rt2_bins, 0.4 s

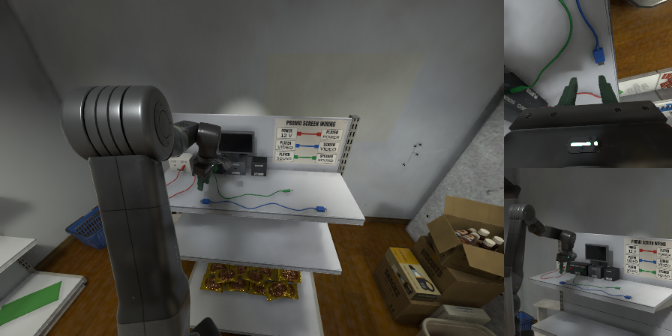R 479 -322 72, 23 12 -96, -50 87 -1, 37. Base. Camera -102 -62 524, 63 -57 -53, -67 -74 0

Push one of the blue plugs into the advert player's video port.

0 107 136 123 129 128 168 168 128 128 128
